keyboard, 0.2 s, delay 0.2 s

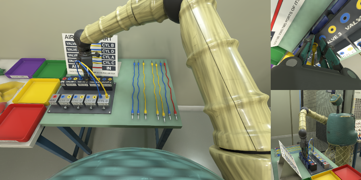R -294 528 581, -15 99 -7, 40 0 -91, 20. Camera 1454, 0 76 65, 100 0 0

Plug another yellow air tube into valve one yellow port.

> z3
